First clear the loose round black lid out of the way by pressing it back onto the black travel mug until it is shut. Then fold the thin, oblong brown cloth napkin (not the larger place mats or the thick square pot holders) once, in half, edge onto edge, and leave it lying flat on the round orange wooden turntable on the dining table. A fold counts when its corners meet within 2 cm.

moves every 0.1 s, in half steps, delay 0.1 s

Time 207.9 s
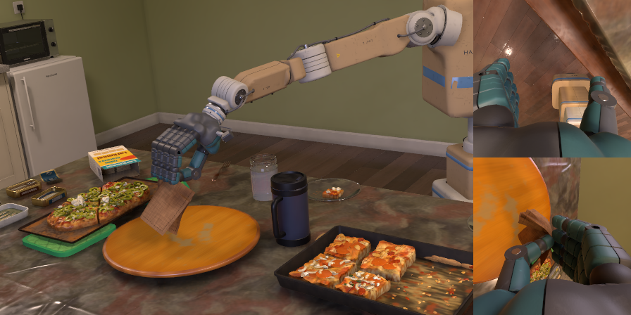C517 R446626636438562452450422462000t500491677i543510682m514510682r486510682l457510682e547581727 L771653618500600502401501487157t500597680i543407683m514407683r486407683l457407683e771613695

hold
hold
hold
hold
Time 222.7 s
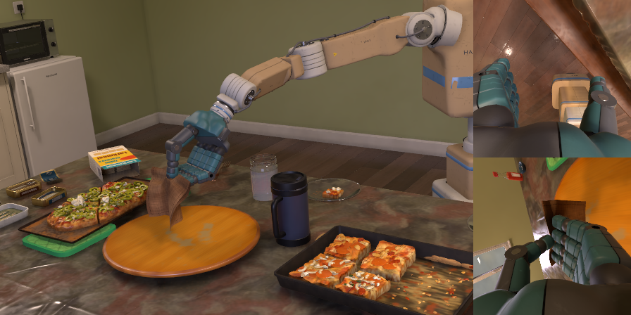C517 R450625637436562455551578536000t500491677i543511682m514511682r486511682l457511682e545579732 L771653618500600502401501487157t500597680i543407683m514407683r486407683l457407683e771613695

hold
hold
hold
hold
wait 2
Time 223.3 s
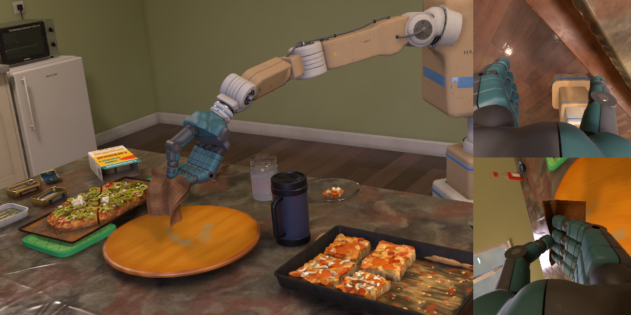C517 R450625637436562456551578536000t500491677i543511682m514511682r486511682l457511682e545579732 L771653618500600502401501487157t500597680i543407683m514407683r486407683l457407683e771613695

hold
hold
hold
hold
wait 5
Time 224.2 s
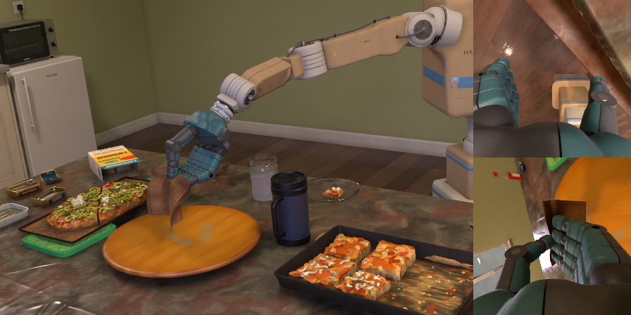C517 R450625637436562455551578536000t500491677i543511682m514511682r486511682l457511682e545579732 L771653618500600502401501487157t500597680i543407683m514407683r486407683l457407683e771613695

hold
hold
hold
hold
